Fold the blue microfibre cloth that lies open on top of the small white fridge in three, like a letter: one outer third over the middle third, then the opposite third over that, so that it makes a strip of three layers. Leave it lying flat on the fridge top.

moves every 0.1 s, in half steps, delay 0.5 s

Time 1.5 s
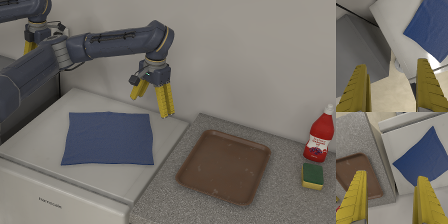C533 R505703566500600500429500571110e427673590 L399715646500600500571500429110e318673623

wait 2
R501504496498494502500
R502510489497484503500
R503518483497474505500e504486499
R502526481498464509500e504478501
R503532477496454509500e506472501
R505538474494446511500e508470498
R503542477496436511500e508466498
R504550479499428513500e508464498
R503554485501422512500e508462498
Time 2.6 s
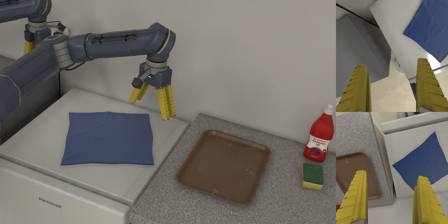C533 R505705564498600498422500563110e428672590 L399715646500600500571500429110e318673623

R505558493504418511500e507460496
R502560502506414509500e505458497
R500562510508412507500e503456495
R499560523509412504500e503456495
R497558533511414504500e503456493
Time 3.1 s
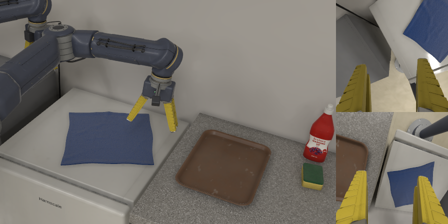C533 R506716558490599492401491514110e431663590 L399715646500600500571500429110e318673623

R497552542513418501500e501458494
R494546548514422497500e501460494
R493540553513428495500e499462494
R491532553511436496500e499464494
R491526551511446496500e499468494
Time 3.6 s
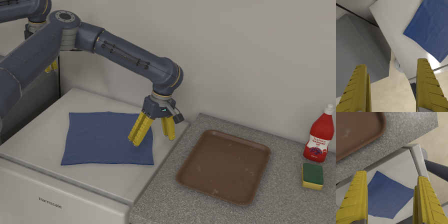C533 R507732559488599489422484440110e433652588 L399715646500600500571500429110e318673623

R489520545511456494500e499474494
R491514537507464494500e499478496
R494508528505474497500e499484496
R497504517503486497500e500490498
R499502506502494498500
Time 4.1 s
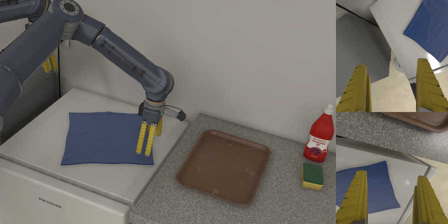C533 R505744572495600494479493402110e434642586 L399715646500600500571500429110e318673623

hold
hold
R500500500500502500460 L512506479500504500460
R500502500500500500460 L525512454500508500460
R500506500500500500460 L536520431500510500460
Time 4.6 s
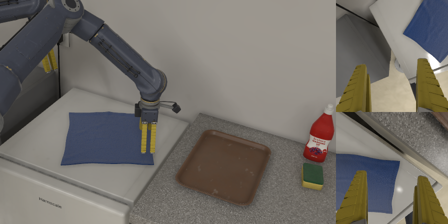C533 R503747581500600500508500400110e434637585 L399715646500600500571500429110e318673623

R500506500 L542524421500512500500
R500506500 L547528414500516500500e537524484
R500506500 L547526412498516500460e543526481
R500508500 L547528414498516500460
R500508500500500500460 L545532415500518500460
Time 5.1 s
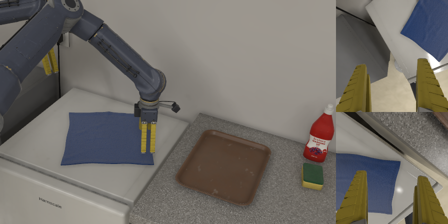C533 R503748581500600500509500400110e434637585 L402716641500600500569500427110e320674623

R500508500500500500460 L547534414500518500460
R500508500500500500460 L545534415500518500472e549532469
R500508500500500500460 L546536417498520498500
R500508498500500500470 L544540419498522498500
R500510500 L542544421500524500500
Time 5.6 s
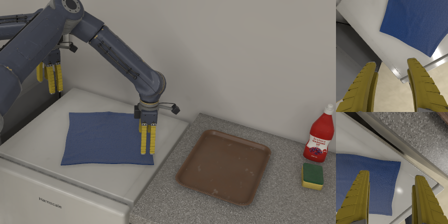C533 R503749581500600500509500400096e434638586 L414723620500600500559500419069e329680618

R500512500 L542548421500526500500
R500514500 L541556424500528500500e544556450
R500514500 L536562431500530498500e538564447
R500514500 L531562444500532498500e528562451
R500514500e497522505 L522560459500530498500e519554457
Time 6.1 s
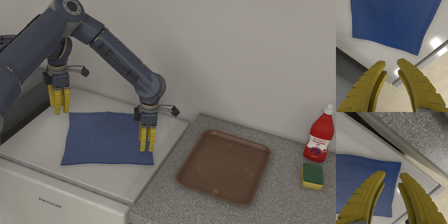C533 R503752581500600500509500400029e434640586 L426733597500600500543500410028e342688610

R500514500e491528508 L513556475500518500500e509546467
R500512500e491526508 L505548487500508500500
R500506500e495514503 L503528495
Re498506500
hold
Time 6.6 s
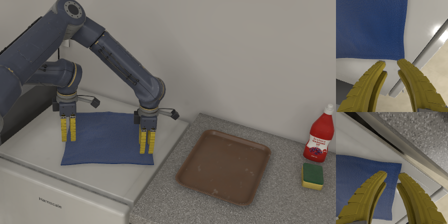C533 R503755581500600500509500400027e435643586 L436748579500600500518500402028e353701597

hold
R502516500 L498516498
R502532500 L497532497
R502542500 L499542496
R500540500 L500540498
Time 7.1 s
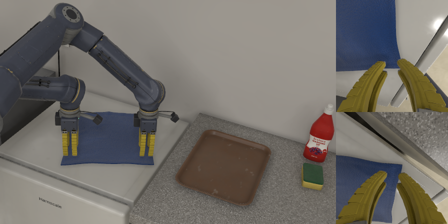C533 R503757581500600500509500400027e433647587 L438758575499600500509500400028e354709592

R500532500 L500532498
R500520500 L498520500
L500508500
hold
hold
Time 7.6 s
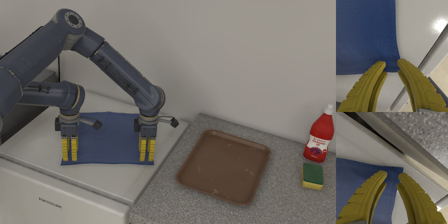C533 R503764581500600499509499400027e434652588 L438764575500600500509500400028e354712590

hold
R500504500500502502490 L500504502500502500490
R500504502500502502490 L498504502500502500490
R500504502500500500490 L498504502500500500490
hold
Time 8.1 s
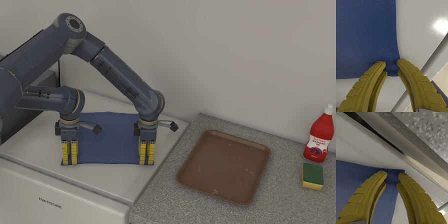C533 R503767581500600500509500400027e435655588 L438767574500600500509500400028e353715589

R500504500500500500490 L500504500500500500490
R500504498500500500490 L500504500500500500490
R500504498500500500493 L500504500500500500491
R500500498500500500495 L500500498500500500495
R498490492 L496490493500500500495
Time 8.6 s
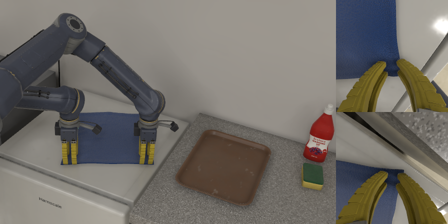C533 R503767581500600500509500400019e435655588 L438767575500600500508500400021e353715589

R494480483 L494482483
R487476460 L487478460
R481478439 L481478439e498498502
R481480439 L481480439e500498500
R486482454 L484482452e502494502
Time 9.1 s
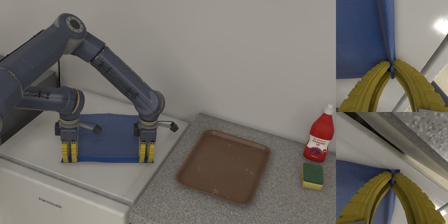C533 R503767581500600500509500400003e435656588 L438767575500600500508500400004e353715589

R493488475 L493488475
hold
L500500500
hold
hold
